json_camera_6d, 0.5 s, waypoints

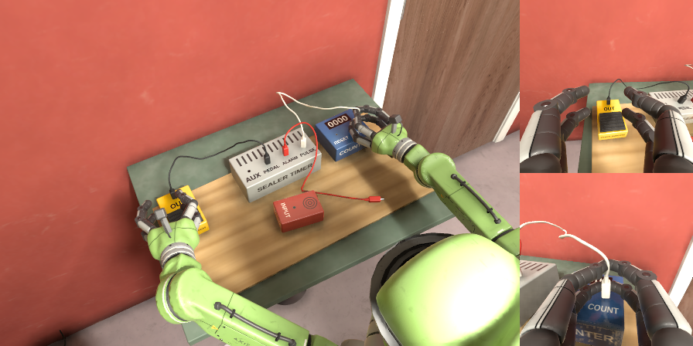R 260 -150 1156, -59 -58 57, 79 -55 26, 0, tips 19 0 146, 18 6 146, -18 11 146, -18 -12 145. L -194 71 901, -30 -51 81, 94 -32 15, 49, tips 18 33 147, 18 -32 147, -18 -33 147, -18 32 147. Base. Camera 956, -8 -60 -80
{"right": {"position": [0.260, -0.150, 1.156], "rotation": [-0.160, -0.605, -0.780, 0.794, -0.548, 0.263], "gripper": 0.000, "thumb": [0.019, 0.000, 0.146], "index": [0.018, 0.006, 0.146], "middle": [-0.018, 0.011, 0.146], "ring": [-0.018, -0.012, 0.145]}, "left": {"position": [-0.194, 0.071, 0.901], "rotation": [-0.184, -0.799, -0.572, 0.936, -0.320, 0.145], "gripper": 0.049, "thumb": [0.018, 0.033, 0.147], "index": [0.018, -0.032, 0.147], "middle": [-0.018, -0.033, 0.147], "ring": [-0.018, 0.032, 0.147]}, "base": [0.000, 0.000, 0.000]}

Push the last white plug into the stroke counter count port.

{"right": {"position": [0.261, -0.144, 1.164], "rotation": [-0.165, -0.610, -0.775, 0.794, -0.549, 0.263], "gripper": 0.000, "thumb": [0.018, 0.027, 0.126], "index": [0.018, -0.034, 0.117], "middle": [-0.018, -0.027, 0.120], "ring": [-0.018, 0.025, 0.121]}, "left": {"position": [-0.194, 0.070, 0.901], "rotation": [-0.184, -0.800, -0.571, 0.936, -0.319, 0.146], "gripper": 0.050, "thumb": [0.018, 0.033, 0.147], "index": [0.018, -0.033, 0.147], "middle": [-0.018, -0.033, 0.147], "ring": [-0.018, 0.033, 0.147]}, "base": [0.000, 0.000, 0.000]}
